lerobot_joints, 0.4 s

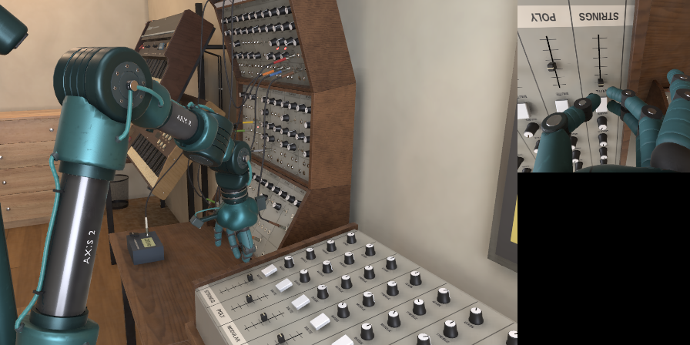R joints -35 13 112 1 44 -56, 433 289 246, 16 10 -98, -2 99 10, 7, tips 0 -14 143, 35 83 143, 12 11 145, -12 12 145, -35 83 142. Camera 68 -643 708, 39 89 -26, 92 -40 0
{"j1.pos": -35.4, "j2.pos": 12.8, "j3.pos": 112.0, "j4.pos": 0.9, "j5.pos": 44.1, "j6.pos": -55.8, "grip.pos": 6, "thumb_x.pos": 0.0, "thumb_y.pos": -13.7, "thumb_z.pos": 143.3, "index_x.pos": 34.5, "index_y.pos": 83.0, "index_z.pos": 142.6, "middle_x.pos": 11.5, "middle_y.pos": 11.4, "middle_z.pos": 145.1, "ring_x.pos": -11.5, "ring_y.pos": 11.9, "ring_z.pos": 145.4, "little_x.pos": -34.5, "little_y.pos": 83.2, "little_z.pos": 142.3}

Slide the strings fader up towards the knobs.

{"j1.pos": -38.8, "j2.pos": 8.9, "j3.pos": 106.1, "j4.pos": 3.6, "j5.pos": 58.4, "j6.pos": -54.6, "grip.pos": 36, "thumb_x.pos": 0.0, "thumb_y.pos": -33.8, "thumb_z.pos": 144.1, "index_x.pos": 34.5, "index_y.pos": 101.8, "index_z.pos": 129.3, "middle_x.pos": 11.5, "middle_y.pos": 31.9, "middle_z.pos": 145.9, "ring_x.pos": -11.5, "ring_y.pos": 32.5, "ring_z.pos": 146.3, "little_x.pos": -34.5, "little_y.pos": 101.7, "little_z.pos": 129.8}
